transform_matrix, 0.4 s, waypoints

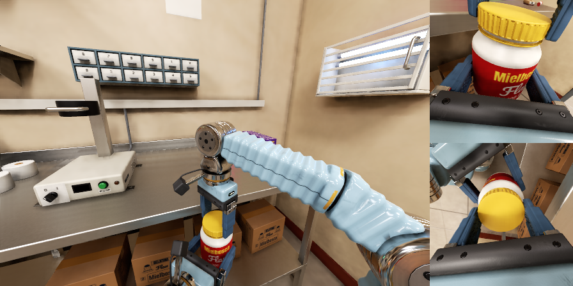R 346 -135 907, 0 0 -100, 92 38 0, 71. L 343 -132 828, 65 -74 -18, -75 -66 0, 85. Camera 60 -32 1205, 91 -31 -27, -33 -94 0
right matrix: -0.383 0.924 -0.002 0.346 0.924 0.383 0.000 -0.135 0.001 -0.002 -1.000 0.907; gripper: 0.071
left matrix: 0.119 -0.749 0.652 0.343 -0.133 -0.662 -0.737 -0.132 0.984 0.001 -0.178 0.828; gripper: 0.085

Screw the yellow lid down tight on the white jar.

right matrix: -0.400 0.917 -0.003 0.346 0.917 0.400 0.001 -0.134 0.002 -0.002 -1.000 0.907; gripper: 0.087
left matrix: 0.118 -0.755 0.645 0.342 -0.132 -0.656 -0.743 -0.132 0.984 0.002 -0.177 0.828; gripper: 0.075
